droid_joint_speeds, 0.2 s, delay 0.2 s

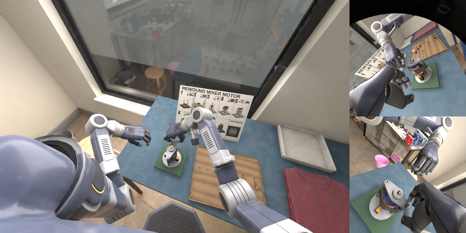R joints -28 38 -9 60 41 -85 -70, 425 146 135, 0 0 -100, -29 96 0, 6, tips 17 32 106, 18 62 108, 6 43 74, -10 40 66, -21 39 59. L joints 48 8 -2 99 52 -114 -89, 350 286 154, 10 -18 -98, -46 87 -21, 19, tips 15 -30 125, 21 -64 125, 4 -65 126, -12 -65 122, -28 -67 109. Torso joints 708. Base. Camera 105 28 764, 60 22 -77, 34 -94 0

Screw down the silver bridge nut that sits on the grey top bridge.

[-0.01, 0.29, -0.09, -0.46, 0.17, -0.24, -0.62, 0.93, 0.000, 0.000, 0.000, 0.000, 0.000, 0.000, 0.000, 0.000, 0.000, 0.000, 0.000, 0.000, 0.000, 0.000, 0.000, 0.00, 0.00, 0.00, 0.00, 0.00, 0.00, 0.00, 0.80, 0.000, 0.000, 0.000, 0.000, 0.000, 0.000, 0.000, 0.000, 0.000, 0.000, 0.000, 0.000, 0.000, 0.000, 0.000, 0.000, 0.000, 0.000, 0.00]
